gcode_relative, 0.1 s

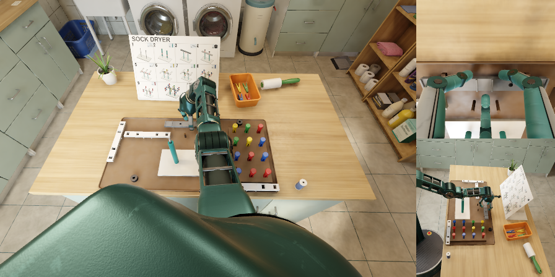R 432 480 896, 0 0 -100, 22 -98 0, 57, tips 0 -37 153, 32 18 153, -32 18 153. Base. Head 43 57. Camera 81 49 1584, 40 38 -83, 69 -73 0

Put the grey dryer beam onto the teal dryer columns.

G91 G1 X0.1 Y-0.5 Z-3.4 A0.0 B0.0 C0.0 S57.2
